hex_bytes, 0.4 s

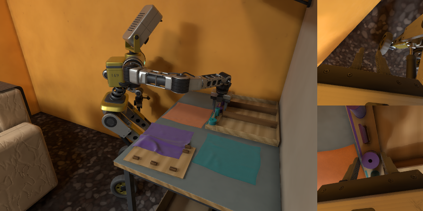R 366 538 1061, 6 98 20, 88 4 -47, 54. L -185 811 1546, -9 99 14, 14 15 -98, 30. Base. Camera 1321, 0 44 90, 100 1 0

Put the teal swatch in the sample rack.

8607F367B80080080081C800800800800800800BA2800800800
